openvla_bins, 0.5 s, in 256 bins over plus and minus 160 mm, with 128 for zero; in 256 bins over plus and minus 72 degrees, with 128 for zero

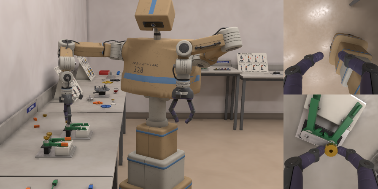R -392 139 1899, 0 98 19, 41 18 -89, 20, tips 0 -18 146, 0 18 147. L 176 111 1564, -1 98 20, -95 -7 32, 27, tips 0 22 146, 0 -22 146. Base. Camera 602, 1 -98 -20

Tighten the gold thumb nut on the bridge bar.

128 128 128 128 223 147 10 128 128 128 128 128 128 128 128 128 128 128 128 56 128 128 128 128 128 128 128 128 128
